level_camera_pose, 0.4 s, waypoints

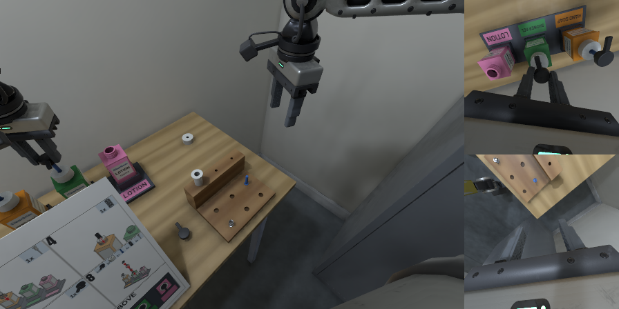R 110 283 375, 0 100 0, -31 0 95, 60. L -395 339 290, -11 99 3, -96 -10 -27, 26. Base. Head -17 49. Camera 537, 0 75 66, 100 0 0
R527571344500600500469500595060 L401585322489599503404490473026 B500500500 E500500

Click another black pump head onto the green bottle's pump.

L401587322489599503404490473016
